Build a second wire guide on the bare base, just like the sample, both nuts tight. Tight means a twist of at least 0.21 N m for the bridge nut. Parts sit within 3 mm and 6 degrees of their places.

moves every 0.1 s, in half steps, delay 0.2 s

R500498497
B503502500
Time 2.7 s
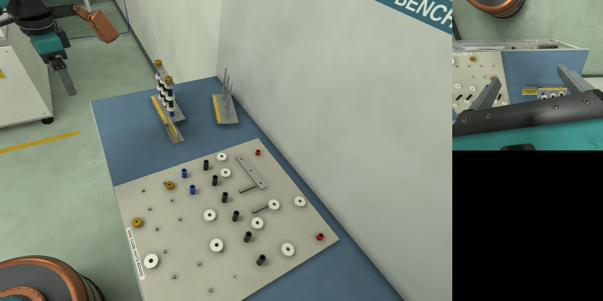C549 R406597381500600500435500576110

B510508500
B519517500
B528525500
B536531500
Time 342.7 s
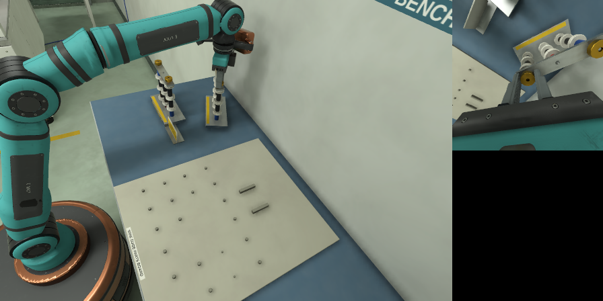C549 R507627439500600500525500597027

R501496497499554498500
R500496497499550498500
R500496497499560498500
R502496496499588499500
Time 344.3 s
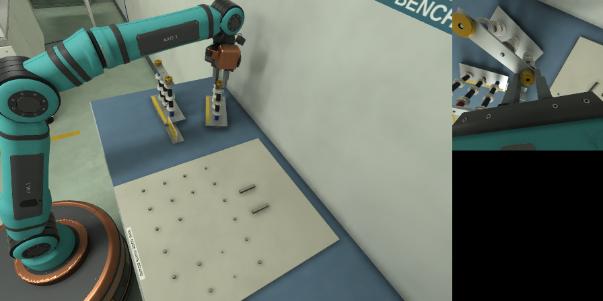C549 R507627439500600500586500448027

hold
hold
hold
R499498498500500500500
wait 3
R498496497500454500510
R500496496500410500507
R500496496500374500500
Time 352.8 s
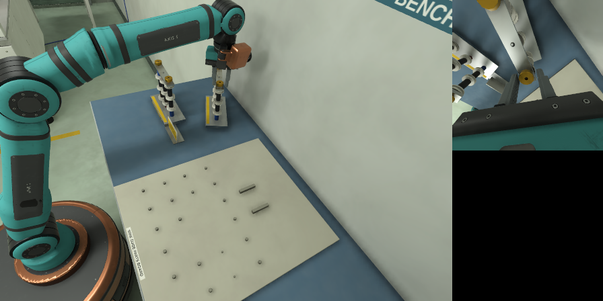C549 R508627438499600500599501510035

R498496499501348498500
R498496499501350498500
R499496499500348500500
R497498499500350500500
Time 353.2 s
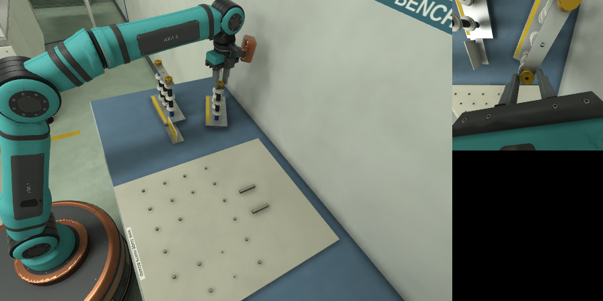C549 R507627438500600499568500574034

R497498499501348502500
R498498500502350502500
R498498500502348500500
R498498499502350501500
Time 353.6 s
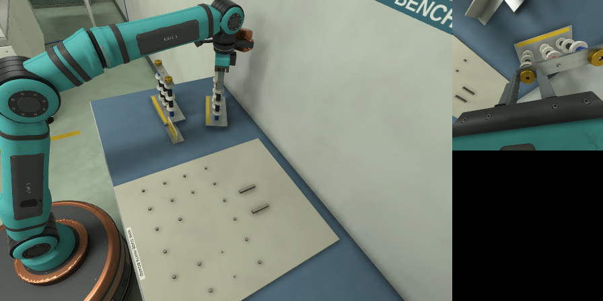C549 R507627438500600499491501600034

R498496499500348500500
R499496499500348500500
R497498500500348500500
R497498499501350502500
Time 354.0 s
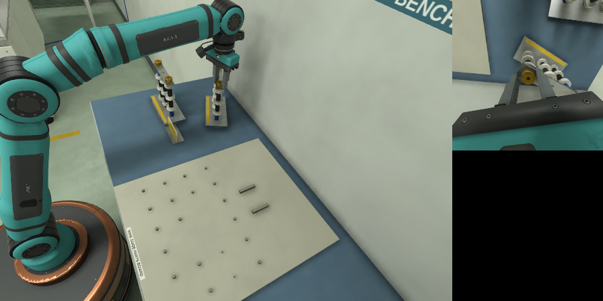C549 R507627438500600500420500560034

R498498498500350502500
R498498500500350502500
R498498500500348500500
R497496501500348500500
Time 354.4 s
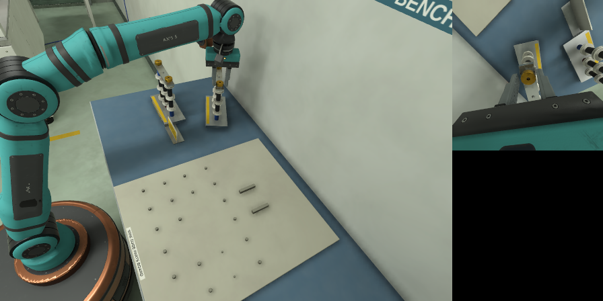C549 R507627438500600500402500481034

R497496500500348500500
R497496500500350500500
R497498499500352500500
R497498499500386500500
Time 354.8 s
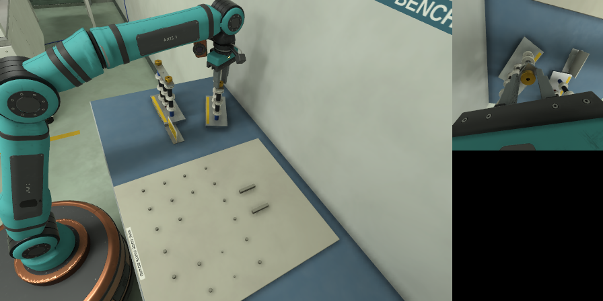C549 R507627439500600501457501410034

R498498498498430500466
hold
R498498498498494500500
R498498498500536498500
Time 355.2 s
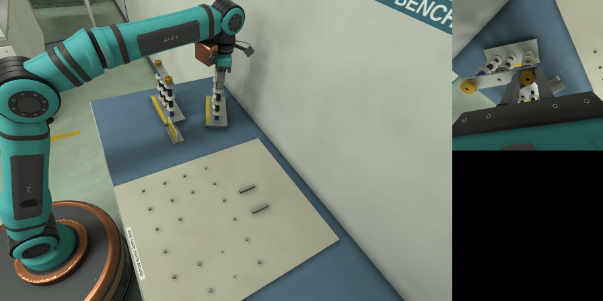C549 R507627439499600501513501401027

R498498498500584498500
R498498498500622500500
R498498498500642500500
R498498498500648500500
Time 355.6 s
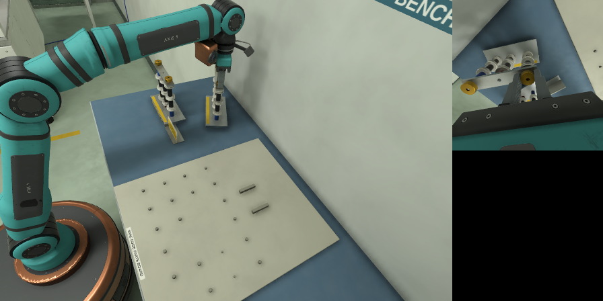C549 R507627439500600500492500400025

R498498501500650500500
R498498501500650500500
R499498501500652500500
R500498500500652500500
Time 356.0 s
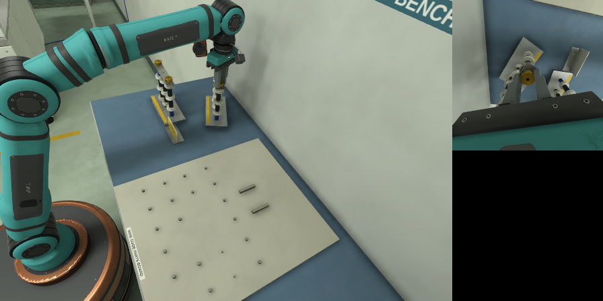C549 R507627438500600500429500429025

R500498500500652500500
R500498500500650500500
R500498500500650498500
R500498500500650498500
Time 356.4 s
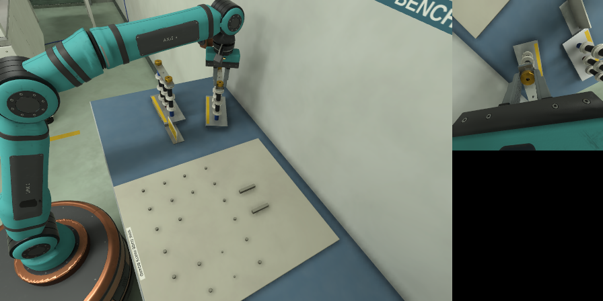C549 R507627438500600500401500515025

R500498500499652498500
R500498500499652498500
R500498500498652499500
R500498500498652499500
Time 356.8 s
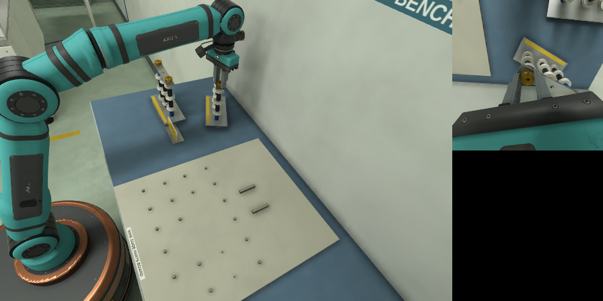C549 R507627438500600500445500583025

R500498500498652500500
R500496498498652500500
R500496498498650498500
R501496497497650499500
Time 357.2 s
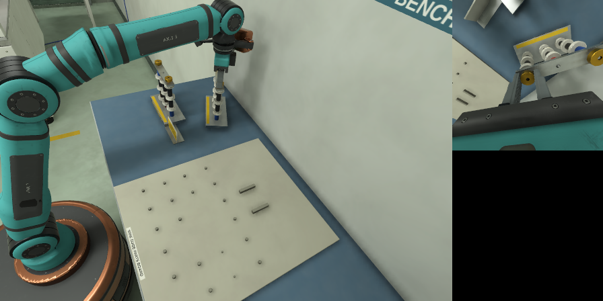C549 R507627439500600500515500599025

R501496497499650498500
R500496497500652500500
R501496496500652500500
R500496496500652500500
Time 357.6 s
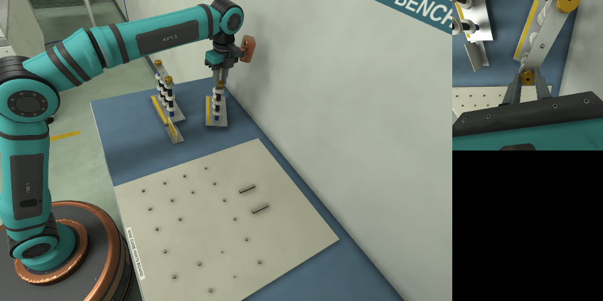C549 R507627439500600500588500547025

R501496496500648502500
R500496496500614502500
R499496496500570502500
hold
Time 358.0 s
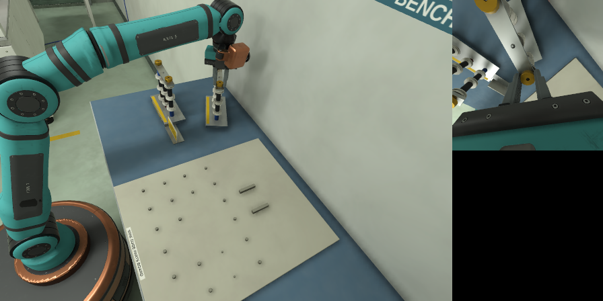C549 R507627439500600500597500476025

hold
hold
hold
R499498498500500500500
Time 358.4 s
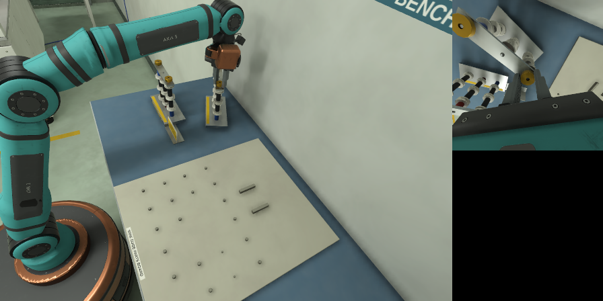C549 R507627439500600500585500448025

hold
hold
hold
R499498498500500500500
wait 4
R498496497500458500510
R498496497500418500509
R498496497500384500500
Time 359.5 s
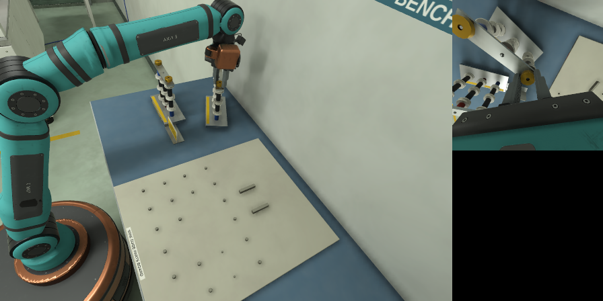C549 R507627439500600500585500448025

R499496498500370500500
R498496498500364500500
R498498498500362500500
R498498500500362500500
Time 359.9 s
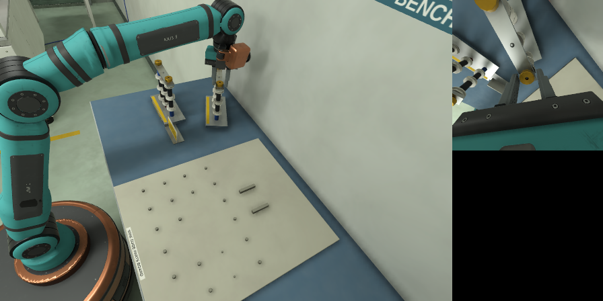C549 R507627438500600500600500496034

R498498499500360500500
R498496499500360500500
R497496500501360499500
R497496500502360499500
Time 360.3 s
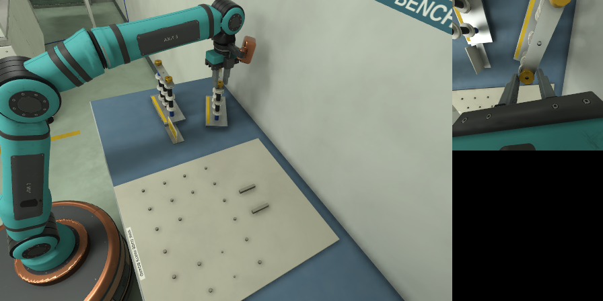C549 R508627438500600499575501566034

R497498499502360499500
R498498499500360500500
R498498498500360500500
R498498500500360500500
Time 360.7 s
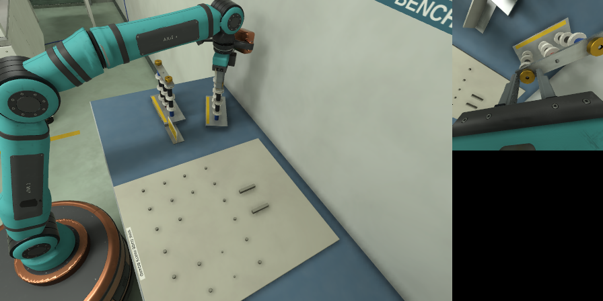C549 R507627439500600500507500600034

R498498499502360501500
R498498499502360501500
R499496499501360501500
R497496500500360500500
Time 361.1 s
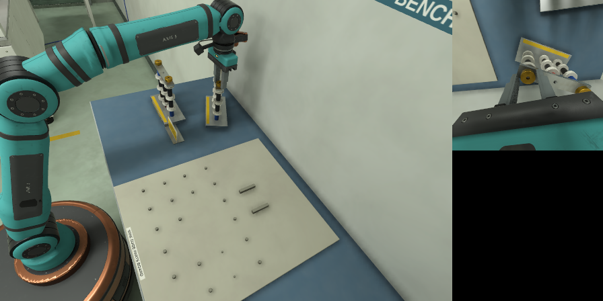C549 R507627439501600500428500570034

R498496501500360500500
R498498501500360500500
R498498500500360500500
R498498500498360500500
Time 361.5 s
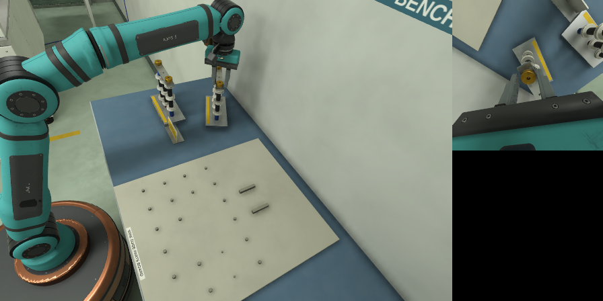C549 R507627439501600501400501500034

R498498499498364499500
R498498499499394502500
R498498499499436502466
hold
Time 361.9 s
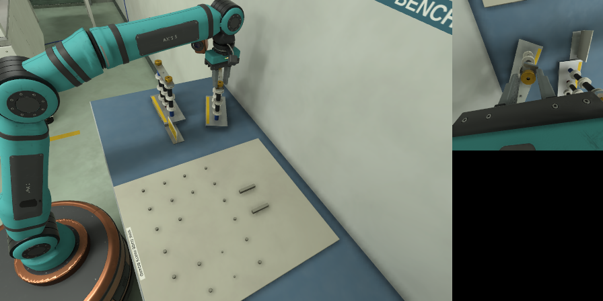C549 R507627439500600501422501437034

R497496500500494500500
R498496501500532500500
R498496501500572500500
R498496501500604500500
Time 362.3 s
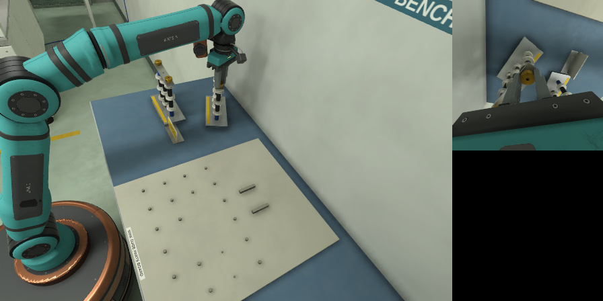C549 R507627438500600500442500418025

R498496501500622500500
R499496502500628500500
R499496502500630500500
R499496502500630500500
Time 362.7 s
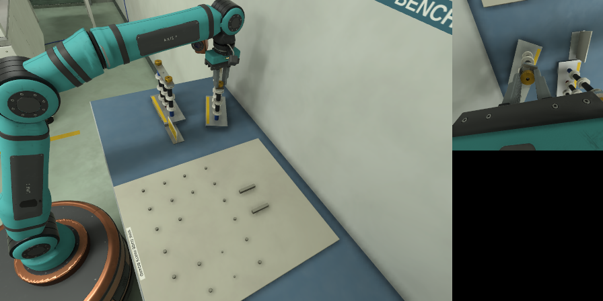C549 R507627438500600500412500452025

R500496502500630498500
R500496502500630498500
R498496500500632498500
R500496500499632498500
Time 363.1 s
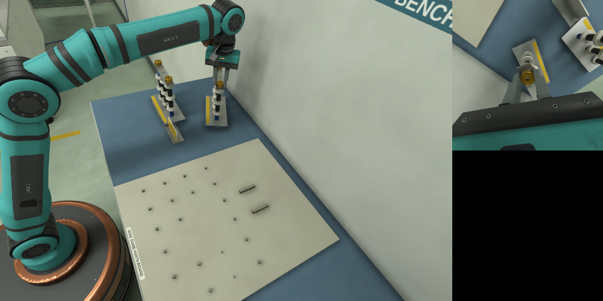C549 R507627438499600500404499528025

R500496500499630498500
R500496500499616499500
R500496500498598499500
R500496500499584497500
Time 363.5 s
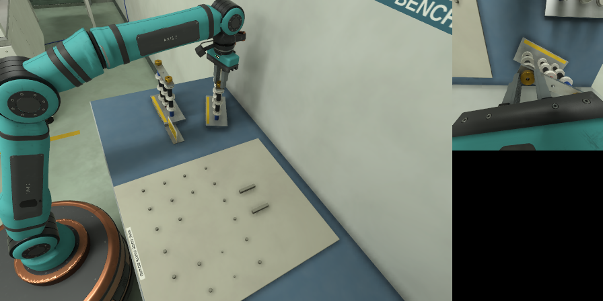C549 R507627438499600500446499584025

R500496500499576497500
R500496500498574498500
R500496500498572498500
R500496500498572498500
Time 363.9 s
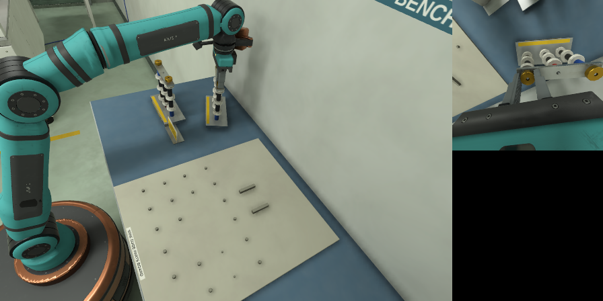C549 R507627439499600500484499599025

R500496498498572498500
R500496498498572498500
R499496498499572498500
R499496498499572498500
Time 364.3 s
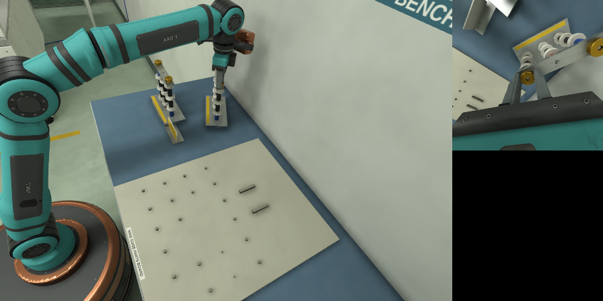C549 R507627439500600500523500597025

R501496497499572498500
R501496497500572500500
R500496497500572500500
R500496497500572500500
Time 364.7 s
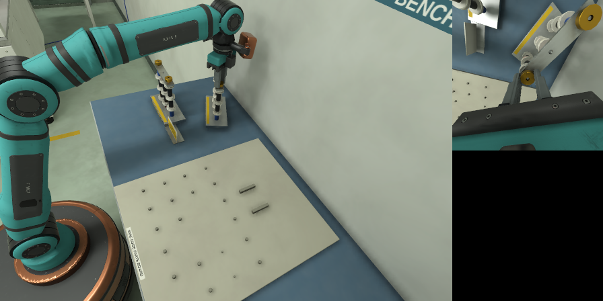C549 R507627439500600500561500579025

R500496497500572500500
R500496497500572500500
R500496496500572500500
R500496496499572502500
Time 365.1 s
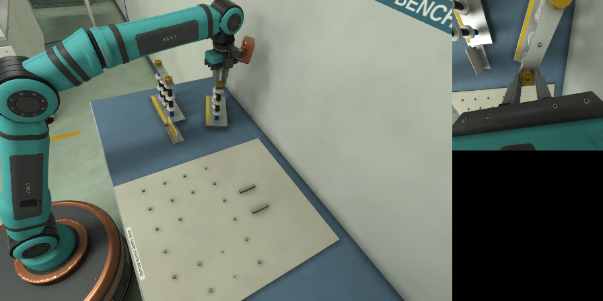C549 R507627439500600500584500554025

R502496496499572502500
R501496496499562502500
R498498498500482500500
hold
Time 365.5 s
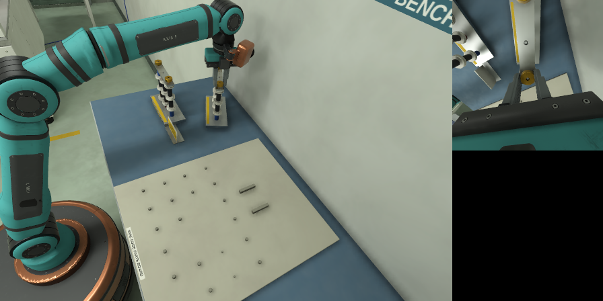C549 R507627439500600500599500515025

hold
hold
hold
R499498498500508500500
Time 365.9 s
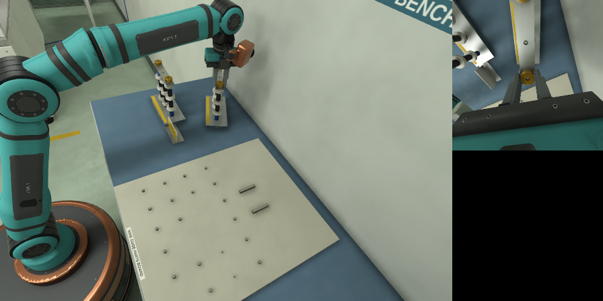C549 R507627439500600500597500526025

R499498498500518500500
R499498498500528500500
R499498498500532500500
R498498498500532500500
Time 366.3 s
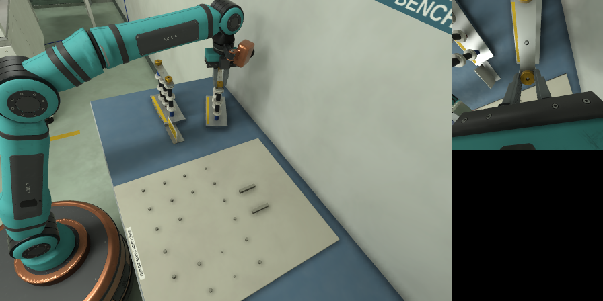C549 R507627439500600500597500522025

R498498498500532500500
R498498498500524500500
hold
hold
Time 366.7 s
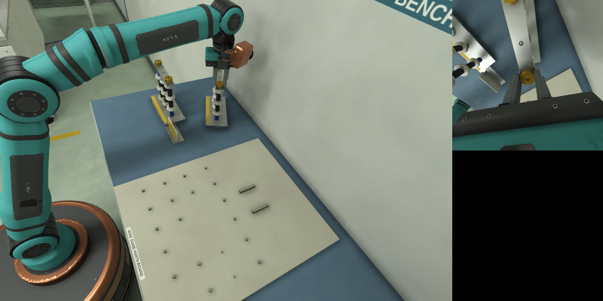C549 R507627439500600500600500507025

hold
hold
R498498498500504500511
hold
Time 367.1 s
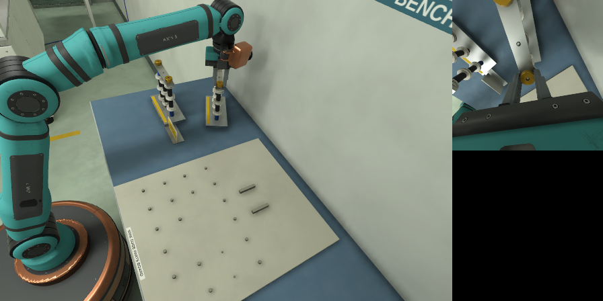C549 R507627439500600500600500503025

hold
hold
hold
hold
